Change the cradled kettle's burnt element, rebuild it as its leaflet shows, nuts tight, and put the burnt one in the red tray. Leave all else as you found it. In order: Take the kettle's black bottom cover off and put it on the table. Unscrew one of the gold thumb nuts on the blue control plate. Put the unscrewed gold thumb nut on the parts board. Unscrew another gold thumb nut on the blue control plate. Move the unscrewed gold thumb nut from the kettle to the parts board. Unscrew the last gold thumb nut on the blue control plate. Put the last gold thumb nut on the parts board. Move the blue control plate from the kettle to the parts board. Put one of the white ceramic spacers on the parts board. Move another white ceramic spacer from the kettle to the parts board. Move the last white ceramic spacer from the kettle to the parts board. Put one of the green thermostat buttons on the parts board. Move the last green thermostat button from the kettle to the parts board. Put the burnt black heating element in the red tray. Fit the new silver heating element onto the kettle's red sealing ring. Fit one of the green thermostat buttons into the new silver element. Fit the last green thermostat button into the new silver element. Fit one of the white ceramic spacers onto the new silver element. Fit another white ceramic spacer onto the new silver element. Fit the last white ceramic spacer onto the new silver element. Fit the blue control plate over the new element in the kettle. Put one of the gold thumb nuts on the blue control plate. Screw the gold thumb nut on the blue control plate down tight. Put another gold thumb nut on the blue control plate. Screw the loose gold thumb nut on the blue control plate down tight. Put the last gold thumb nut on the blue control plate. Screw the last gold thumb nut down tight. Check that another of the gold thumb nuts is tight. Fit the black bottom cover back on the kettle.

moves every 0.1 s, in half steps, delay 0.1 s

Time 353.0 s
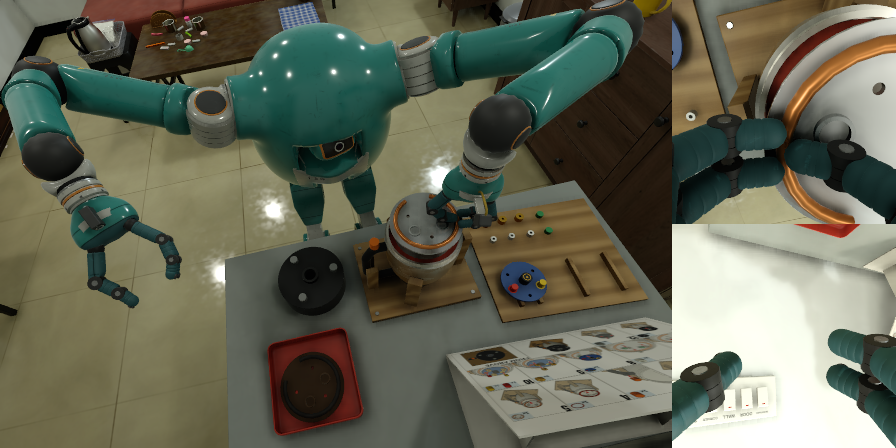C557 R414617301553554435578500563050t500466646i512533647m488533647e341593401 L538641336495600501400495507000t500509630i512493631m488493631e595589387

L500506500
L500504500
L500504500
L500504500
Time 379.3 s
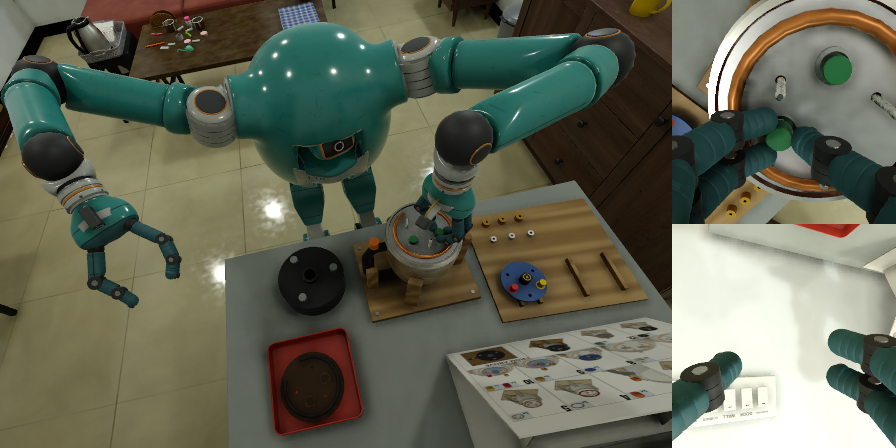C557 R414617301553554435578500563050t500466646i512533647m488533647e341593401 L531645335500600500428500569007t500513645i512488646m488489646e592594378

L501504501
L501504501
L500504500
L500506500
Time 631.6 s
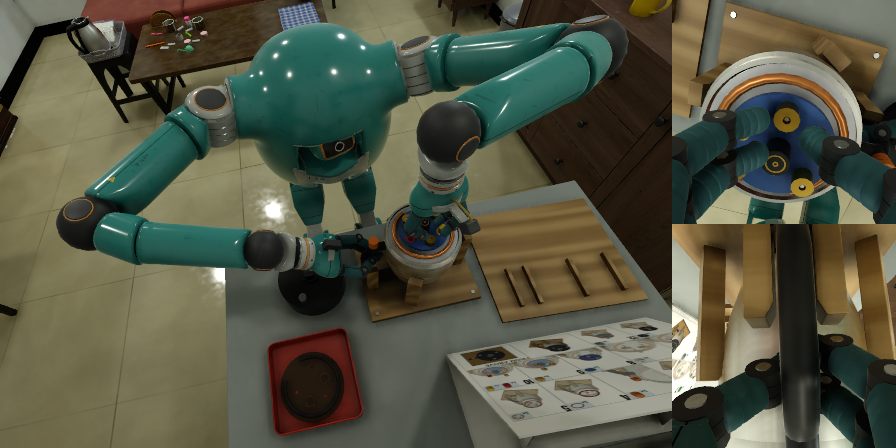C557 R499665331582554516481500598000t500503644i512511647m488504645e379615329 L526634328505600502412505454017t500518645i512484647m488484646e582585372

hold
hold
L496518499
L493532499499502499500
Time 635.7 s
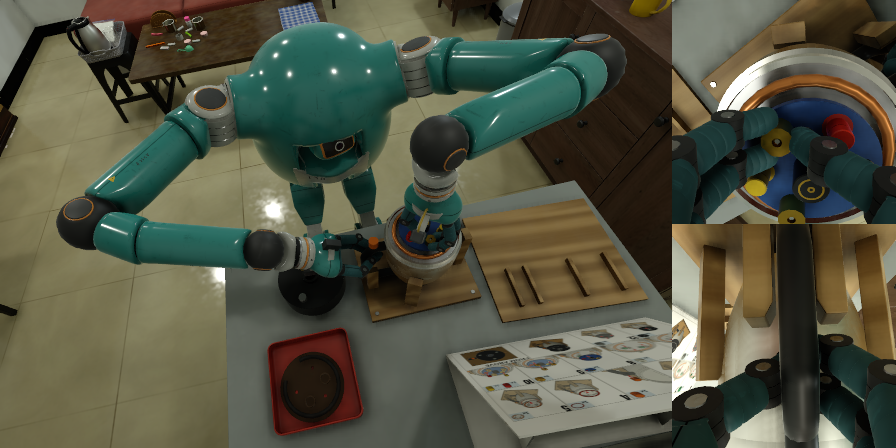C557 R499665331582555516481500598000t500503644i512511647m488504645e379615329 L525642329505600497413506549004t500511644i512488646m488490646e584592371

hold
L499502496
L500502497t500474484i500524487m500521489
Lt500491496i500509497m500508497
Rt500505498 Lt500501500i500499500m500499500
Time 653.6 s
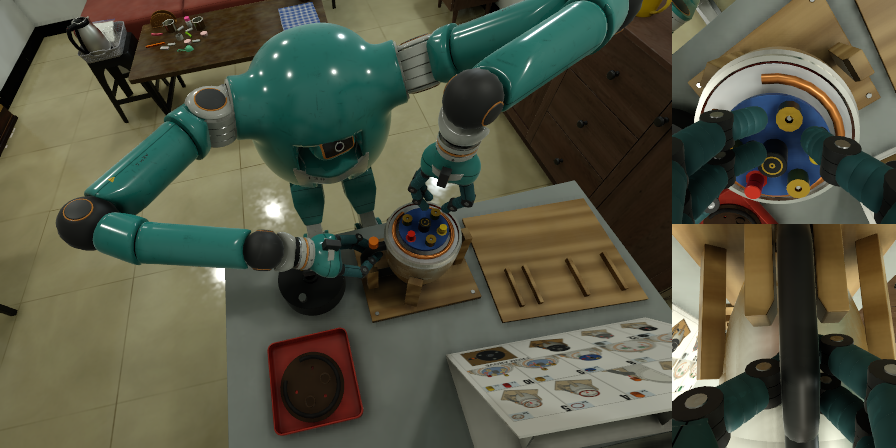C557 R499665331582554516481500598000t500503644i512511647m488504645e379615329 L530635343495600502589506455019t500519646i512482646m488482647e590578389

L506536500
L500534500
L499520499
hold
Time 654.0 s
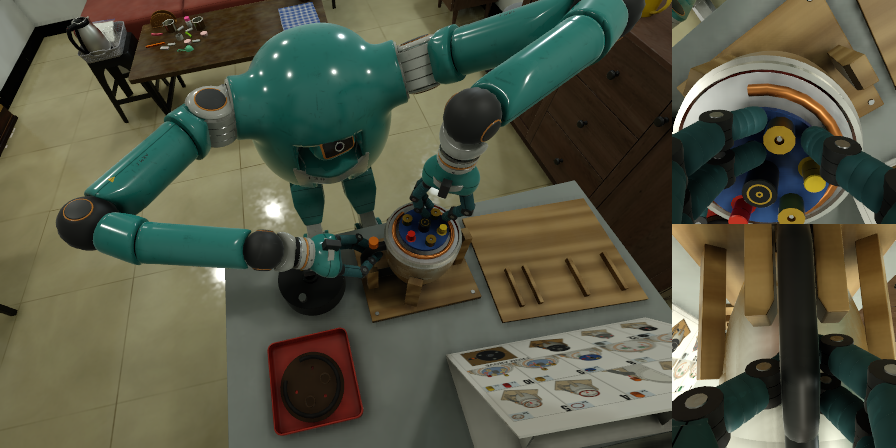C557 R499665331582554516481500598000t500503644i512511647m488504645e379615329 L531641342495600502589506455019t500518645i512482646m488482647e591580389

Lt500496500i500504500m500505500
Li500505500
Lt500495500m500506500
Lt500495500i500501500m500506500
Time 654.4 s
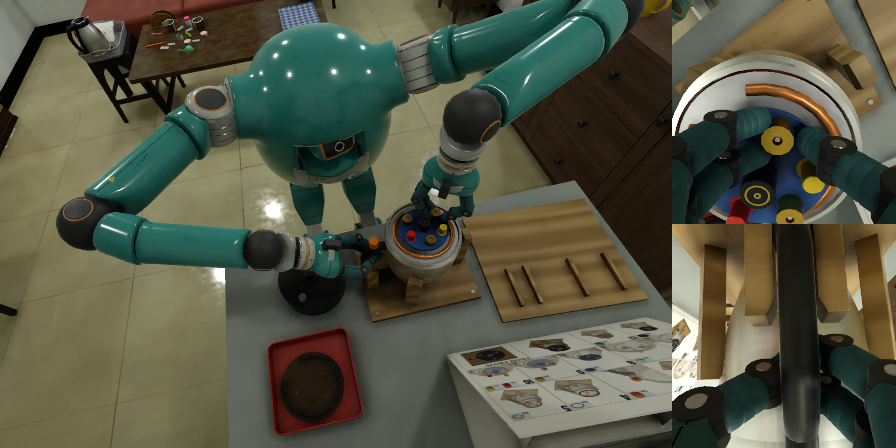C557 R499665331582554516481500598000t500503644i512511647m488504645e379615329 L531642342495600502589505455012t500515645i512485647m488486647e591580388

Li500499500m500501500
L499502501t500499500i500502500m500502499
Lt500495497i500506498m500506497
Lt500490495i500511496m500511495
Lt500486494i500512495m500513495
Lt500487494
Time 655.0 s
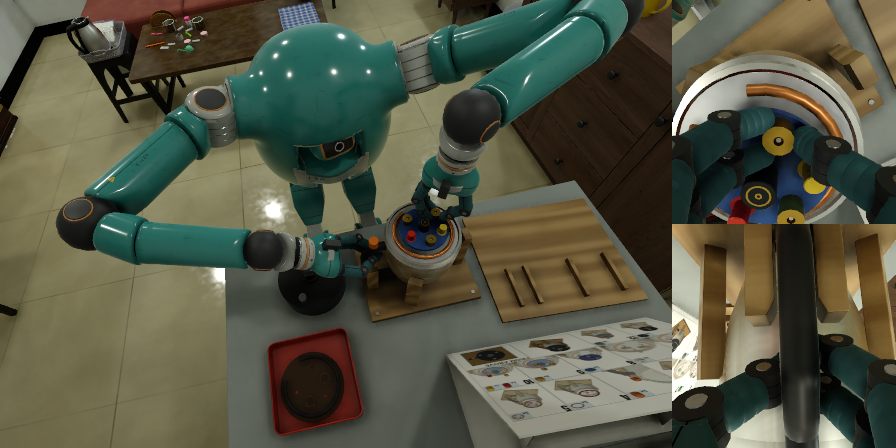C557 R499665331582554516481500598000t500503644i512511647m488504645e379615329 L531642342495600502589505455008t500513645i512487646m488488646e591580388

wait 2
Lt500478488i500517492m500519491
L499502501500504500500t500467478i500527486m500528485
L500500503500524500500t500466476i500528485m500529483
L500500503500544500500m500529484
L501500501500554500500t500467477
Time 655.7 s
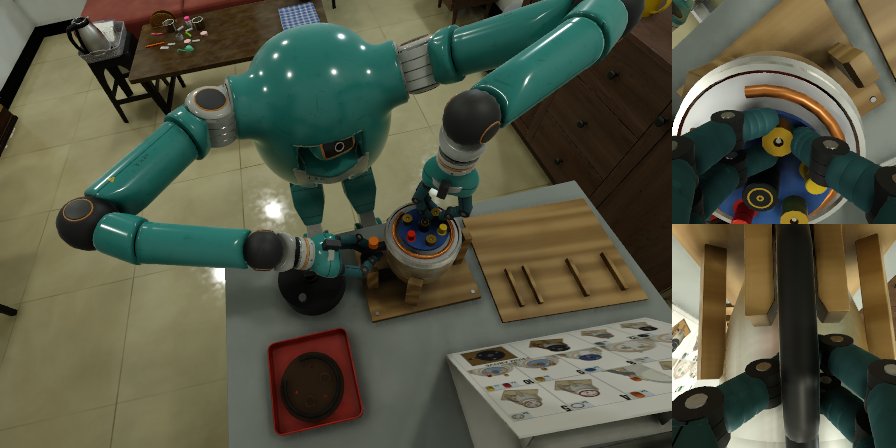C557 R499665331582554516481500598000t500503644i512511647m488504645e379615329 L531642342495600503585506448005t500511644i512489645m488489646e592581388

Rt500505497 L503500503501552499500
L503500503500534497500t500467478m500527485
Li500530483m500526485
hold
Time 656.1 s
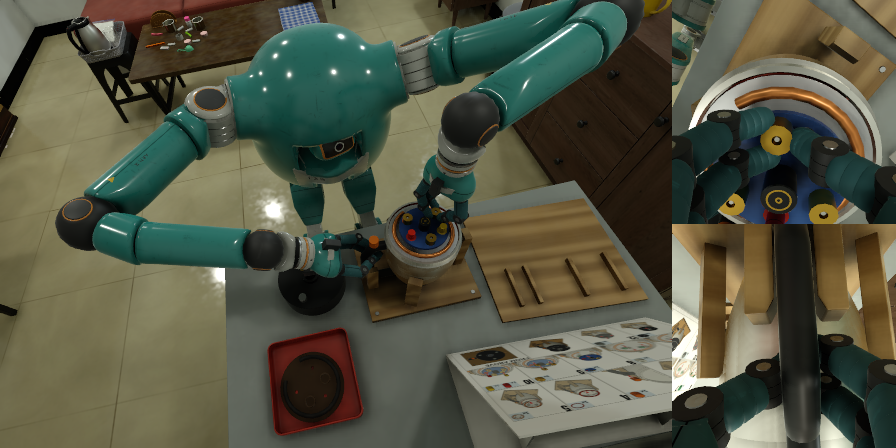C557 R499665331582554516481500598000t500503643i512511647m488504645e379615329 L531642342496600504565505424005t500511643i512486646m488491646e592582387

L503500503501504499500
hold
hold
L506500503500524497500
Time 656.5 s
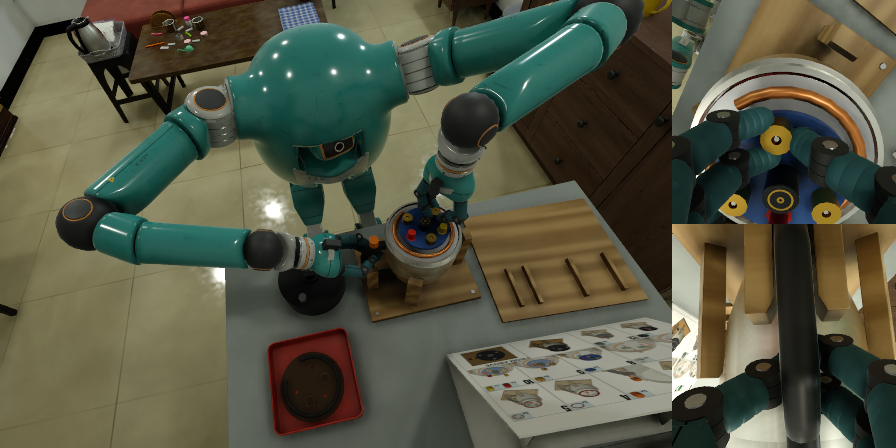C557 R499665331582554516481500598000t500503643i512511647m488504645e379615329 L531642342496600504563506423005t500511643i512486646m488491646e592582387

L507500504499544499500
L507500504501534499500i500532482m500525486
L507500501
Lt500469479i500533481m500522487
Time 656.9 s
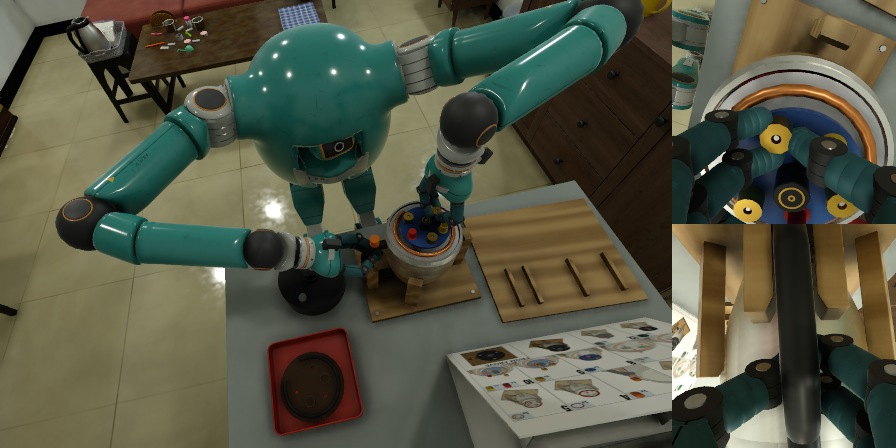C557 R500664331582554516481500598000t500503643i512511647m488504645e379615329 L531642343497600505546506411003t500510643i512485646m488493645e592583386

Rt500505498 L507500501499500499500
hold
hold
L506500500500524497500
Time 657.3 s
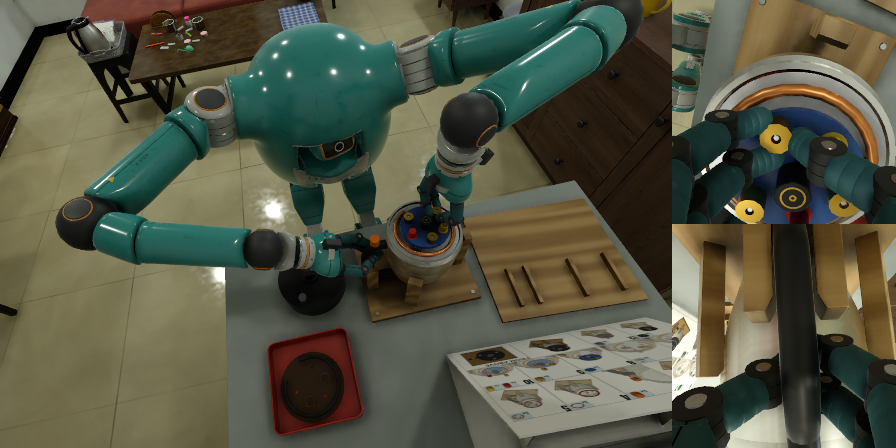C557 R500664331583554516481500598000t500503644i512511647m488504645e379615329 L531642343497600504545505411003t500510643i512485646m488493645e592583386

L507500499500542497500e497500497
L507500499501532499500
hold
Lt500470480i500534480m500520488
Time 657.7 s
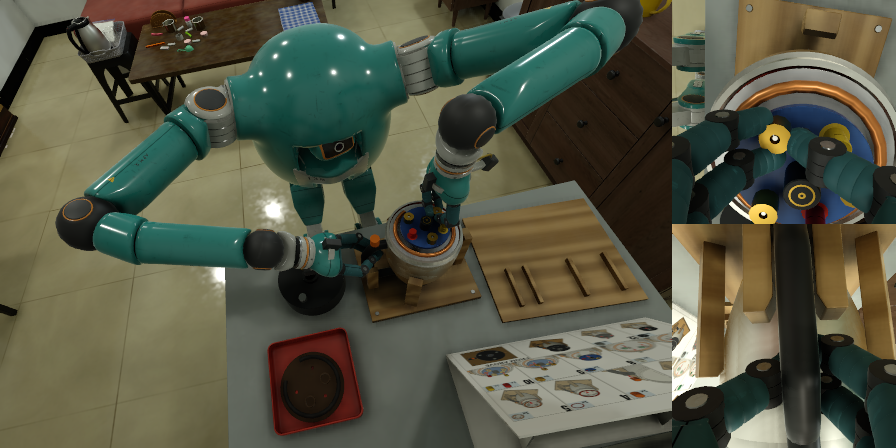C557 R500665331583554516481500598000t500503644i512511647m488505645e379615329 L531642342498600505527506404002t500509643i512485646m488494645e591584385

hold
hold
L503498500
L497498500t500477486i500527486m500516491
Lt500492496i500510496m500505497
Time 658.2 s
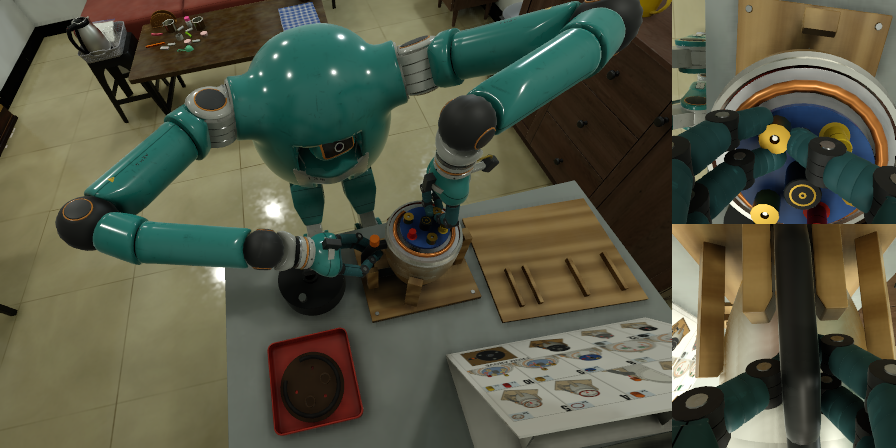C557 R499665331582554516481500598000t500503644i512511647m488505645e379615329 L530642342498600505526506404002t500509643i512486646m488494645e591584385

L500498500499502499500t500501500i500499500m500499500
Lt500502500i500498500m500497500
hold
Lt500501500
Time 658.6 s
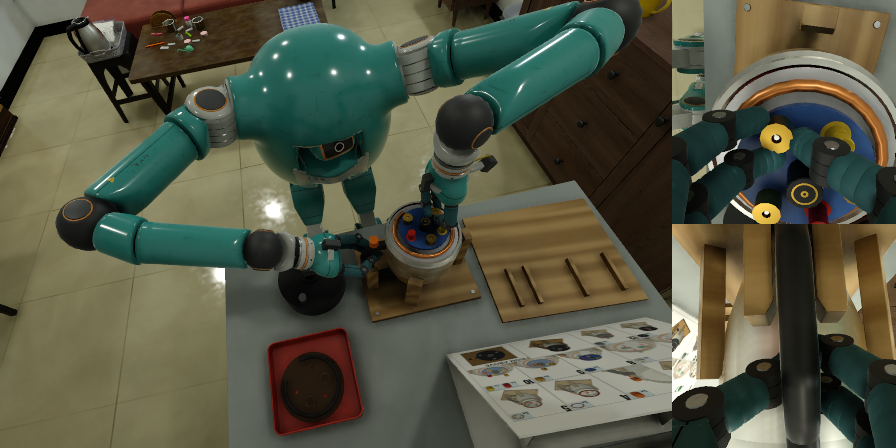C557 R499665331582554516481500598000t500503644i512511647m488504645e379615329 L530642342498600505526505404005t500511643i512483647m488494645e591583384

hold
L503494500m500497501
L503488500m500496501
L501480501m500496501
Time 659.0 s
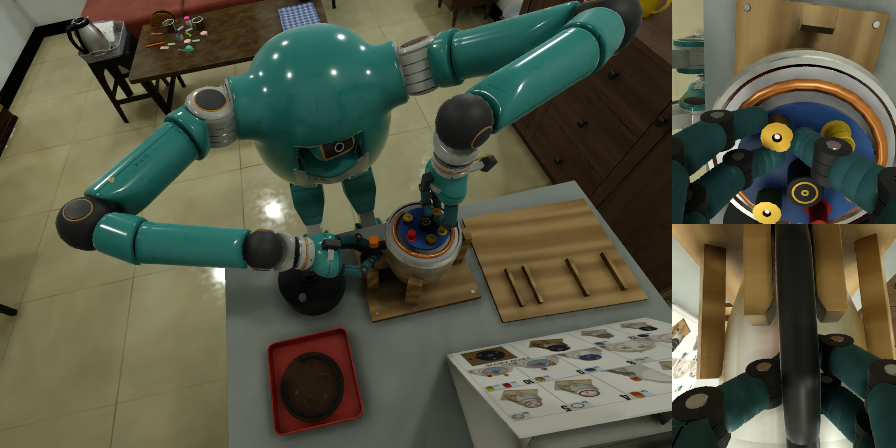C557 R499665331582554516481500598000t500503644i512511647m488504645e379615329 L530641342498600505526505404007t500512643i512482647m488493645e591583384

L501476501501492499500t500500499i500500499m500496500
L503474500501454499500
L500476500499412499500t500499500i500501500m500497500e500480517
L494482503499394499500t500502502m500496501e500478520
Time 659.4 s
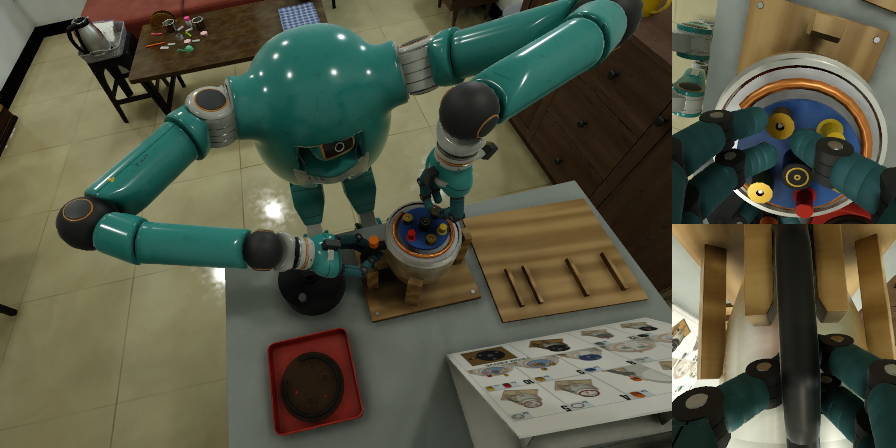C557 R499665331582554516481500598000t500503644i512511647m488504645e379615329 L531636342498600505548505413009t500512643i512483646m488489645e590582385

L491488506500398500500t500504502m500496501e497480517
L494494503500434500500t500504502
Lt500503501m500498501
Lt500502501m500498501
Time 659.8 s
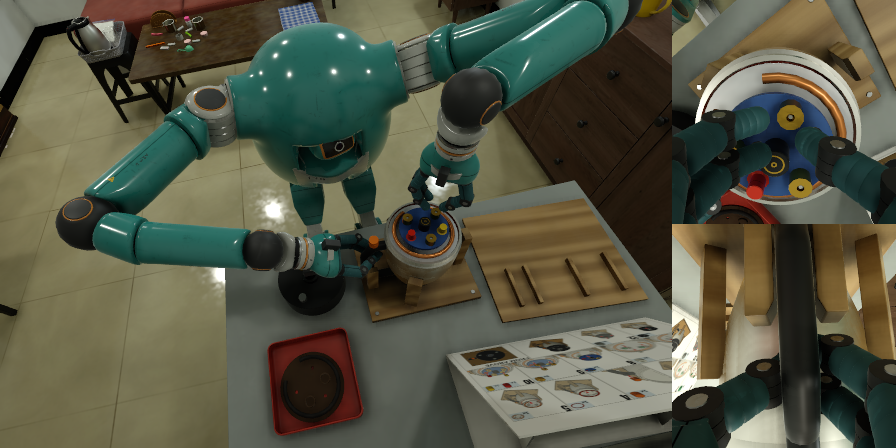C557 R499665331582554516481500598000t500503644i512511647m488504645e379615329 L529634343495600502589505455014t500516645i512483646m488485646e590578389

hold
Rt500508496i500491497m500488494 L500498500500500500500t500505500i500496500m500495500
R497500497t500519487i500482492m500480488 L499490499501496499500t500513500i500488500m500487500
R499500499m500481489 L494480497500492497500t500521500i500480500m500480500e496498496
R499500499t500506497i500494498m500494497 L490480493499490499500t500524500i500476500m500476500
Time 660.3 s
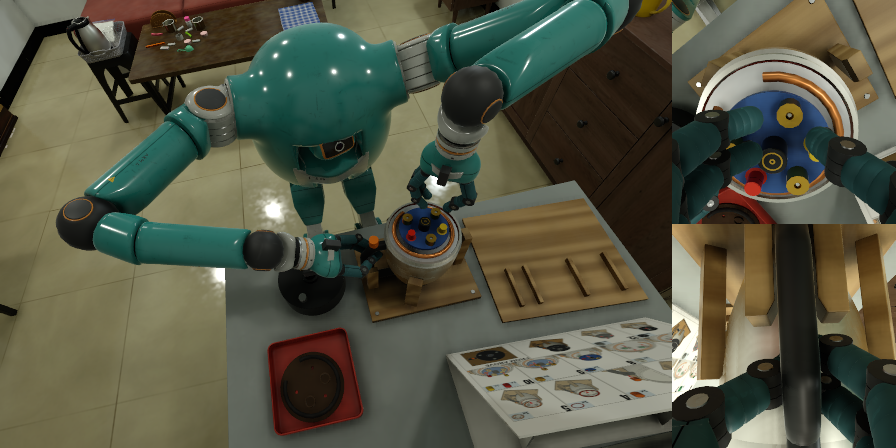C557 R499665331582554516481500598000t500504643i512510647m488504644e379615329 L529632342496600502590505457038t500528646i512474647m488473647e589577388

R500500500t500498501i500502500m500502501 L489486489499490499500t500517500
Rt500496501i500504500m500503501 L489492486500490497500
Rt500495501i500505500m500503500 L489498486500490497500
Rt500494501i500505500m500504500 L487500487499490499500
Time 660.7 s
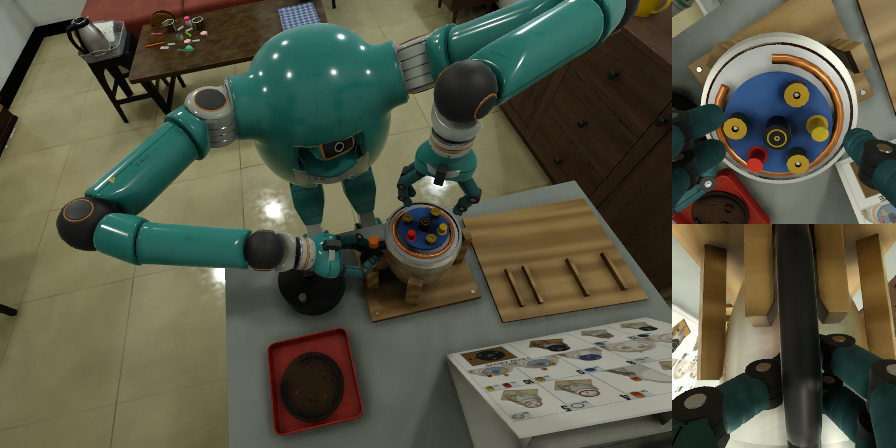C557 R499665331582554516481500598000t500502643i512513647m488506645e379615329 L527630340497600502593503464071t500545646i512457647m488457647e586576386

Rt500481502i500510500m500515501 L489500489497490497500
Rt500473502i500517499m500528501 L490500490499490496500
Rt500469502i500521499m500530501 L492500491500490497500
Rt500479501i500514500m500517501 L494500491499490499500
